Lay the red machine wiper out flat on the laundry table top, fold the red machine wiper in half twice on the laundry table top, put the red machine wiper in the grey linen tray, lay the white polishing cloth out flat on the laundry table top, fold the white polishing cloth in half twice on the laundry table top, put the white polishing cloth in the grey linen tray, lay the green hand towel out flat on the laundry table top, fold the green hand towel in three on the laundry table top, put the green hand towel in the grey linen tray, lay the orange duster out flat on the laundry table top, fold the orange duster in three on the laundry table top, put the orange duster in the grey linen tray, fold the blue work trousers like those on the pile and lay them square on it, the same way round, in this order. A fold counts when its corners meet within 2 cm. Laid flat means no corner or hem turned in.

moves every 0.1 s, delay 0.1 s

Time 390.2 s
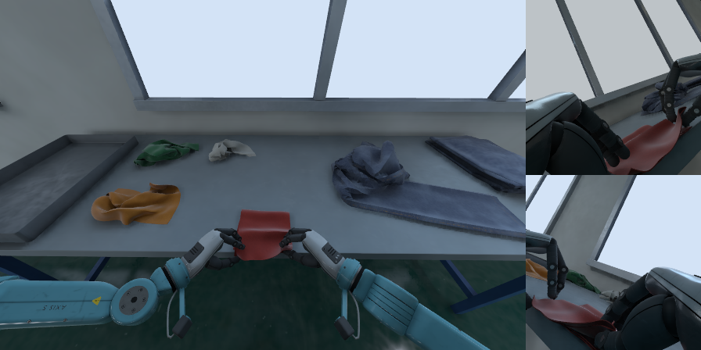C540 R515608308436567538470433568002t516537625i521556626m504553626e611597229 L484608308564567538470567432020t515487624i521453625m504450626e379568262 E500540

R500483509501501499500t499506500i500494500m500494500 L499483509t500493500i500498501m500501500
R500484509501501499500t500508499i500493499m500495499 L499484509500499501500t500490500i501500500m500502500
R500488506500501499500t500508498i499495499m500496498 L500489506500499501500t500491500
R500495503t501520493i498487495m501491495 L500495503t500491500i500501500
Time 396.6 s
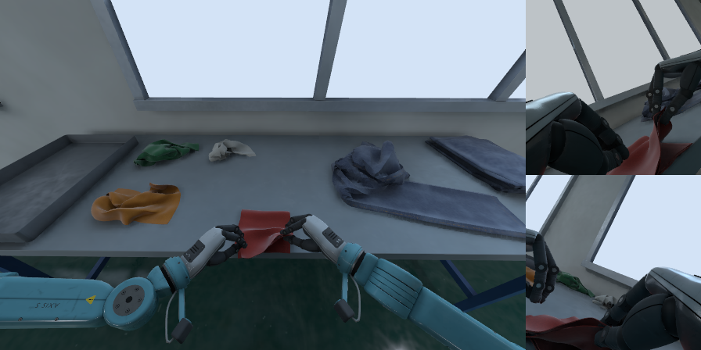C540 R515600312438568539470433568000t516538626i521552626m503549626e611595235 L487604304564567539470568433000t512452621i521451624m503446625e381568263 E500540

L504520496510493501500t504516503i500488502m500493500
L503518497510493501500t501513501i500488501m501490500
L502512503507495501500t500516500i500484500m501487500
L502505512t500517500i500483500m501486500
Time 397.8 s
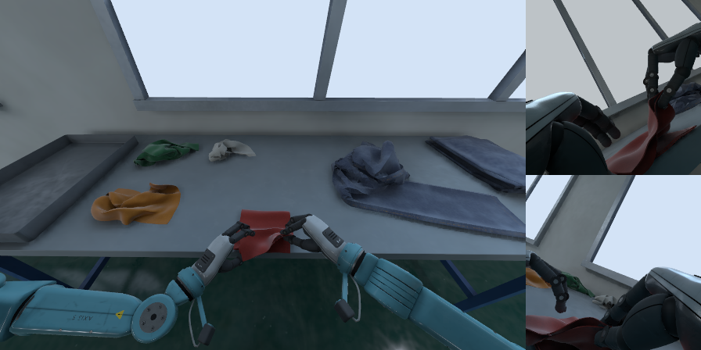C540 R515600312438568539470433568000t516538626i521552626m503549626e611595235 L489609309559561554476576440051t516487625i521421626m504421625e386575265 E500540

L499494504490507499500t500496500m500501500
L499494504490507499500t500491499i500505499m500502499
L500495505493505500500m500502499
L499497506t500501500i500499500m500501500
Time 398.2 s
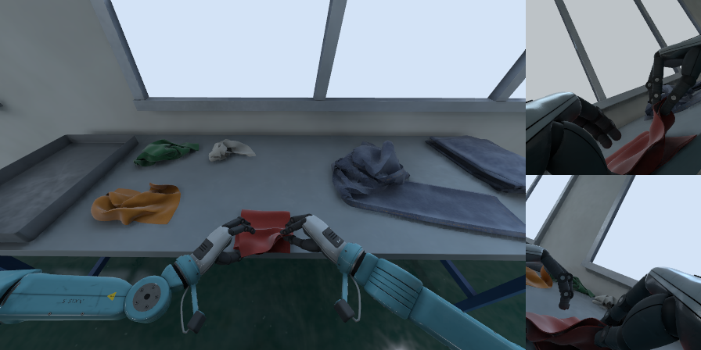C540 R515600312438568539470433568000t516538626i521552626m503549626e611595235 L489607310564566539471568433040t516480624i521426625m504424625e383568266 E500540

L499498507m500500501
L500498507
hold
L500500501
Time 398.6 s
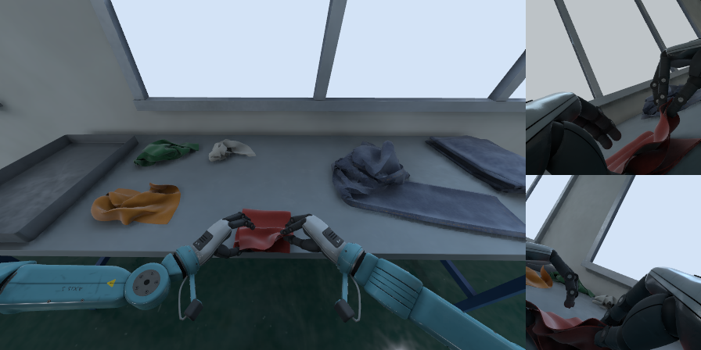C540 R515600312438568539470433568000t516538626i521552626m503549626e611595235 L489606313564567537470567432044t515482624i521424625m504424625e383567267 E500540

hold
hold
L500500500
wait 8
R499497498 L500500491503498499500m500499500e500503498
R499494497 L499499482506497499500t500502500i500499500m500498500
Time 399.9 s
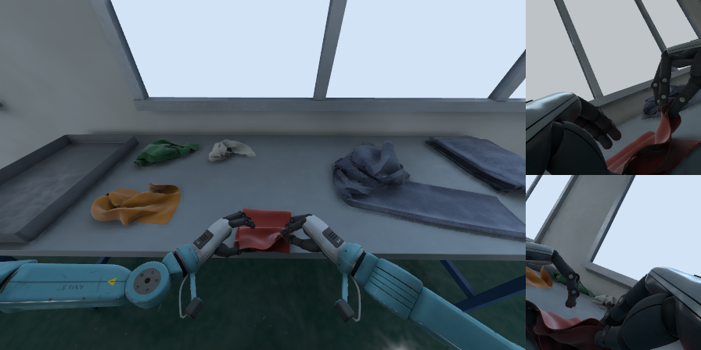C540 R515600311438568539470433568000t516538626i521552626m503549626e611595235 L489606312564566539471568433044t515483624i521424625m504424626e383568267 E500540

R499493496 L499498477507496499500
R500493497 L500499479508495499500
R500494498500499501500 L506500484510493499500
R501495498501497502500 L511501489512491499500
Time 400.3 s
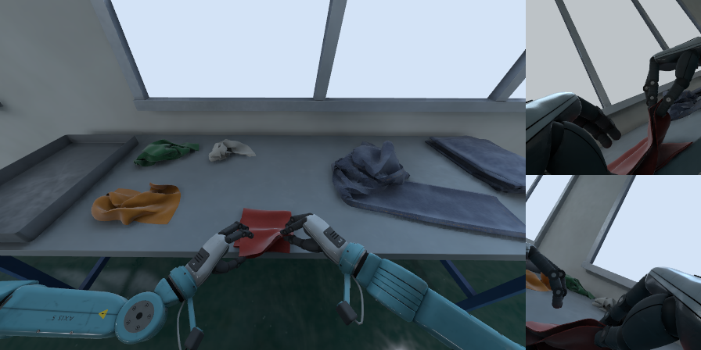C540 R515597310438568539470433568000t516538626i521552626m503549626e612595236 L488605305562561549475575438047t515484624i521423625m504422626e383572264 E500540

R502496498501497502500 L512501491513489499500
R501496498501497502500 L512501492513488499500e527531502
R500495498501496503500 L513502492513488500500e530530501
R501495498 L513502492513489500500e529528499
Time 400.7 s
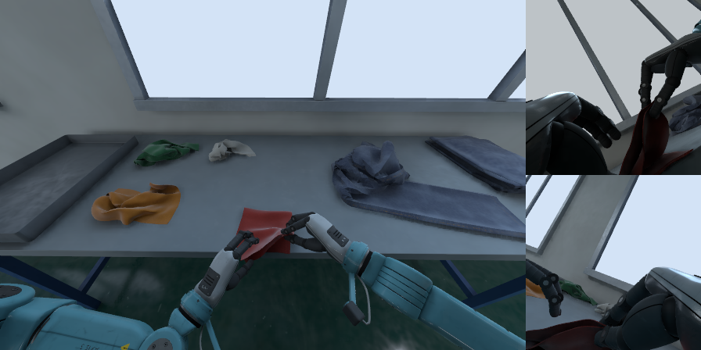C540 R515595309434565537469431565000t516538626i521552626m503549626e614593236 L493605302554549569486585450047t515484624i521423625m504422626e392584264 E500540

R501497499500498501500 L508501495508493500500
hold
hold
hold
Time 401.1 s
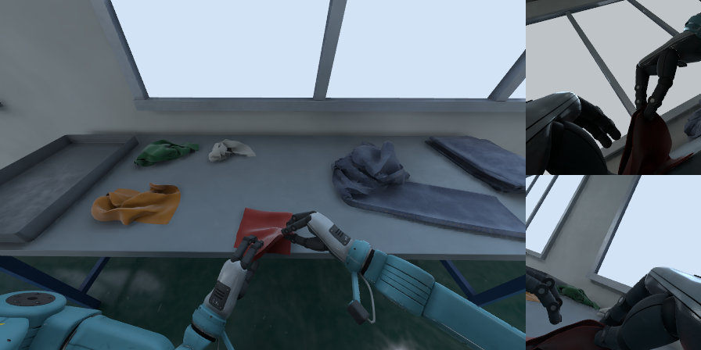C540 R515594309432564536468431565000t516538626i521552626m503549626e616591237 L496605300547542577489590457047t515484624i521423625m504422626e399592263 E500540

hold
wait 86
L501508496498506500500t500501500i500498500m500499500
L501515493497511501500t500502500i500497500m500498500
L497515496497508501500t500506500i500494500m500494500
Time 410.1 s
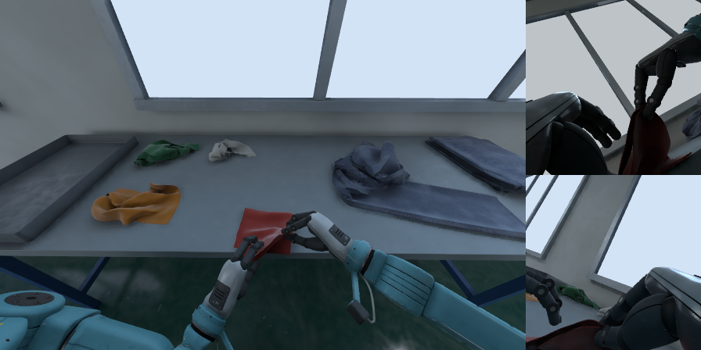C540 R515594309432564536468431565000t516539626i521552626m503549626e615591237 L496606300550543575488589457047t515484624i521422625m504422626e398591263 E500540

L493512501499503500500t500502500i500498500m500498500
L491509504t500505500i500495500m500495500
L490508506
L493505510
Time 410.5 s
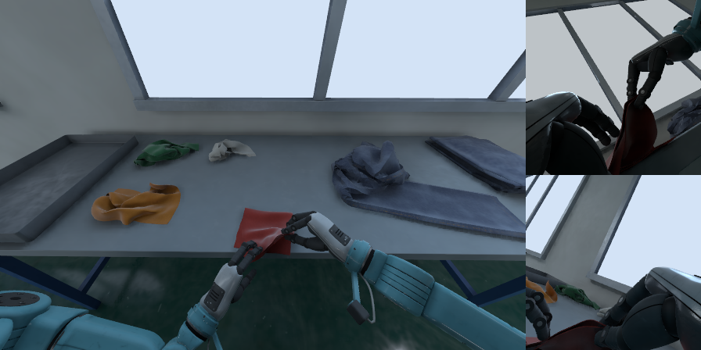C540 R515594309432564536468431565000t516539626i521552626m503549626e615591237 L494612299555545571484588456056t515489624i521418625m504418626e395589262 E500540

L497502514
L498499517
L498497516t500496500i500503500m500503500e500493508
L498493509i500502500m500501500
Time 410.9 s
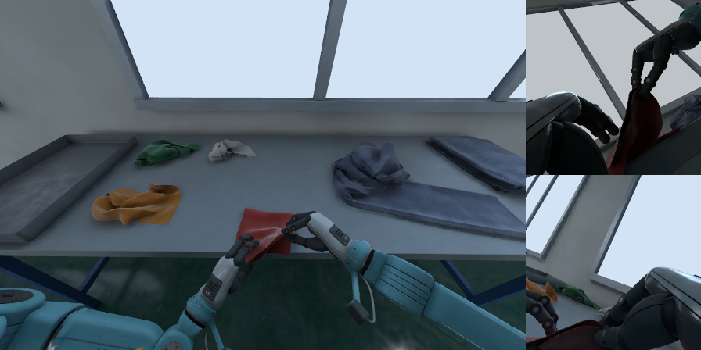C540 R515594309432564536468431565000t516539626i521552626m503549626e615591237 L492613305555545571484588456062t515491624i521415625m504415626e394586264 E500540

L498489503t500489500i500506500m500503500
L498487499t500496500i500504500m500505500
L499487499t500496500i500505500m500505500
L500492499t500499500i500504500m500505500
